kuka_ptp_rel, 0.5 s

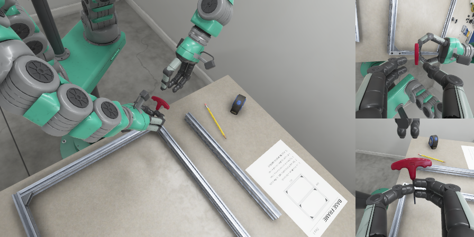R joints 30 4 12 27 27 23 -24, 519 -275 164, 33 68 -65, 92 -40 5, 0, tips 0 -9 129, 12 5 130, -12 5 130. L joints -38 12 10 11 22 32 92, 537 -210 241, -27 -56 -78, -34 -70 63, 32, tips 0 25 146, 12 -24 147, -12 -24 147. Camera 652 -673 786, -9 55 -83, 94 31 11

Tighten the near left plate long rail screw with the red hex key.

R: PTP_REL {A1 0.27, A2 -0.04, A3 -0.12, A4 0.15, A5 0.67, A6 0.02, A7 1.42}
R: SET_thumb({thumb_x 0.0, thumb_y -2.0, thumb_z 2.0})
R: SET_index({index_x 0.0, index_y 1.7, index_z 1.8})
R: SET_middle({middle_x 0.0, middle_y 1.6, middle_z 1.7})
L: PTP_REL {A1 -0.15, A2 0.11, A3 0.13, A4 -0.04, A5 0.36, A6 -0.06, A7 0.08}
L: GRIP(32.4)
